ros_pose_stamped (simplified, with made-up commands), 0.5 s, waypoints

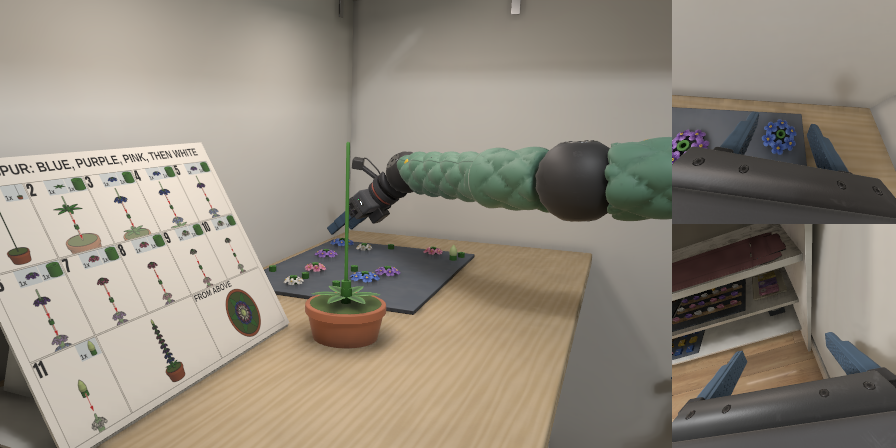R 454 -243 565, 84 0 -54, 0 -100 0, 110. L 1161 -114 812, 76 -8 -64, -11 -99 0, 68. Base. Camera 492 1173 1082, 46 -87 -18, -88 -47 1
right_pose: {position: {x: 0.4542, y: -0.2429, z: 0.5647}, orientation: {x: 0.878, y: 0.000, z: 0.479, w: 0.000}}
right_gripper: {position: 0.1100}
left_pose: {position: {x: 1.1609, y: -0.1143, z: 0.8116}, orientation: {x: 0.905, y: -0.048, z: 0.423, w: 0.022}}
left_gripper: {position: 0.0684}
base: {forward: 0.0000, left: 0.0000, turn_left: 0.000}

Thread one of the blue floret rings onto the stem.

right_pose: {position: {x: 0.4545, y: -0.2427, z: 0.5646}, orientation: {x: 0.878, y: 0.000, z: 0.479, w: 0.000}}
left_pose: {position: {x: 1.1616, y: -0.1148, z: 0.7852}, orientation: {x: 0.905, y: -0.048, z: 0.423, w: 0.022}}
base: {forward: -0.0007, left: -0.0001, turn_left: 0.000}
